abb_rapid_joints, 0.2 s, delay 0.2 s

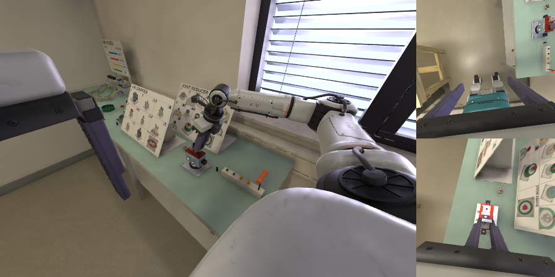R joints 66 80 -65 100 -97 72 21, 497 -449 125, 34 6 -94, -1 -100 -7, 22. L joints 124 9 -80 95 -54 100 -87, 304 -25 363, 0 0 -100, 0 -100 0, 128. Torso joints 405. Base. Head -50 35. Camera 127 -67 541, 53 -63 -57, -77 -64 0
T_ROB_R: MoveAbsJ [66.2,80.0,-65.1,100.1,-97.1,72.0,21.0], vmax, fine, tool0;
T_ROB_R: g_MoveTo 22.5;
T_ROB_L: MoveAbsJ [124.3,8.8,-79.6,95.3,-54.2,100.3,-86.8], vmax, fine, tool0;
T_ROB_L: g_MoveTo 128.0;
Set_torso [404.7];
Set_base [0.0,0.0,0.0];
Set_head [-49.9,35.0];

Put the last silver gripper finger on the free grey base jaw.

T_ROB_R: MoveAbsJ [65.5,79.9,-65.4,100.0,-97.5,71.0,21.1], vmax, fine, tool0;
T_ROB_R: g_MoveTo 12.6;
